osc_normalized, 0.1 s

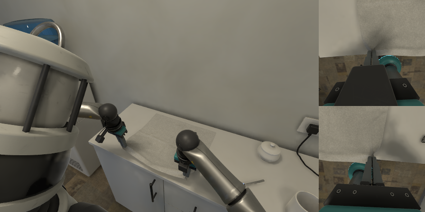R 384 -125 77, 16 1 -99, 1 -100 -1, 2. L 388 195 80, 17 1 -99, 0 -100 -1, 2. Camera 18 -227 676, 70 41 -58, 48 -88 -4

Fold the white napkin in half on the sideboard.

[-0.031, 0.000, 0.142, 0.001, -0.029, 0.013, 1.00, -0.031, -0.001, 0.143, 0.000, -0.028, 0.006, 0.87]
